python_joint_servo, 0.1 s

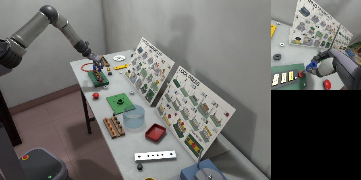R joints 125 7 6 93 95 40 -31, 573 -240 140, 23 5 -97, 25 -97 1, 14, tips 13 25 105, 20 50 105, 5 53 106, -9 36 46. Torso joints 810. Base. Camera -388 -1245 887, 66 49 -57, 59 -81 -2
arm.servo_j([2.177, 0.117, 0.111, 1.622, 1.663, 0.705, -0.544])
arm.gripper.move(0.014)
arm.move_thumb(0.013, 0.025, 0.105)
arm.move_index(0.020, 0.050, 0.105)
arm.move_middle(0.005, 0.053, 0.106)
arm.move_ring(-0.009, 0.036, 0.046)
torso.move(0.810)
base.move(0.000, 0.000, 0.000)

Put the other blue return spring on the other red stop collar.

arm.servo_j([2.173, 0.117, 0.110, 1.619, 1.661, 0.703, -0.540])
arm.gripper.move(0.001)
arm.move_thumb(0.013, 0.034, 0.102)
arm.move_index(0.019, 0.047, 0.103)
arm.move_middle(0.005, 0.048, 0.104)
